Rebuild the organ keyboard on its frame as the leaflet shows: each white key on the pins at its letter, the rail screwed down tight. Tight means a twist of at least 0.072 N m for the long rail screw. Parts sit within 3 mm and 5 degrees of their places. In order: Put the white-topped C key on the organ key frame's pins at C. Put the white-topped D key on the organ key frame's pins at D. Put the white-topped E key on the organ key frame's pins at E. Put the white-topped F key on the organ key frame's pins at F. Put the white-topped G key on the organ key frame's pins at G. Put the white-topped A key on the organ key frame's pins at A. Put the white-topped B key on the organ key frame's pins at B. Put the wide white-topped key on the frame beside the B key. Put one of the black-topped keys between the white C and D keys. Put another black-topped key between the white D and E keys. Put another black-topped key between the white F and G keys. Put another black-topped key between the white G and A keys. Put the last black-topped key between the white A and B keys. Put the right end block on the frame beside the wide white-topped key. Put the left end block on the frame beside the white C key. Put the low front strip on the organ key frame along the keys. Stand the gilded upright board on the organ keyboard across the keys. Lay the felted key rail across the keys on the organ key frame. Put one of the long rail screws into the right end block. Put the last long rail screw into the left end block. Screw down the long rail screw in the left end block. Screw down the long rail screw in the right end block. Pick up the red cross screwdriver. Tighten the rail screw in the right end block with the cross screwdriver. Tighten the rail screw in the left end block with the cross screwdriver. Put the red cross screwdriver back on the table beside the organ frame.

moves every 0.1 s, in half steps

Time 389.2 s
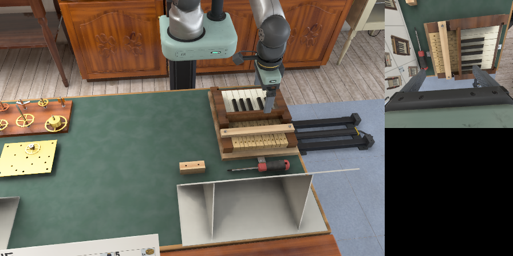C550 R560673428506600501490499599110e530579506

hold
hold
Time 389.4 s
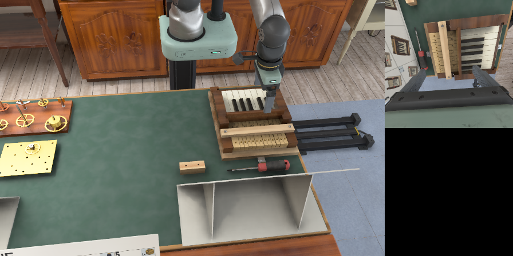C550 R560673428506600501490499599110e530579506

done
